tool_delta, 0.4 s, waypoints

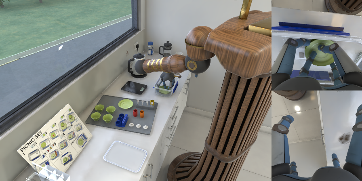R 542 982 1734, -1 100 -2, -18 2 98, 195, tips 0 -110 179, 146 0 158, 0 110 179, -146 0 157. L 273 1060 1541, 0 100 0, 43 0 -90, 14, tips 0 18 179, 44 1 181, -2 -16 179, -96 -1 178. Base. Camera 1102, -1 57 82, 100 2 0

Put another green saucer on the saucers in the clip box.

R500500500t500499500i499500500m500500500r501500501 L500500505500500500496t500497499i489498496m505502499r512501501 B500500500
